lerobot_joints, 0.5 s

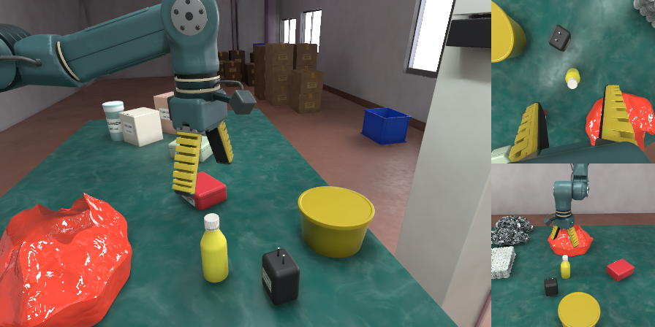R joints 5 -33 58 80 0 -105 29, 298 -90 212, 0 -1 -100, -56 -83 0, 92. Torso joints 452. Camera 290 -516 426, 15 90 -42, 98 -18 -3
{"j1.pos": 5.3, "j2.pos": -32.6, "j3.pos": 57.6, "j4.pos": 80.3, "j5.pos": -0.3, "j6.pos": -105.1, "j7.pos": 28.9, "grip.pos": 100, "t1.pos": 451.8}

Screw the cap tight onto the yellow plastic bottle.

{"j1.pos": 5.3, "j2.pos": -32.9, "j3.pos": 62.4, "j4.pos": 83.5, "j5.pos": -0.3, "j6.pos": -113.1, "j7.pos": 28.9, "grip.pos": 100, "t1.pos": 451.8}
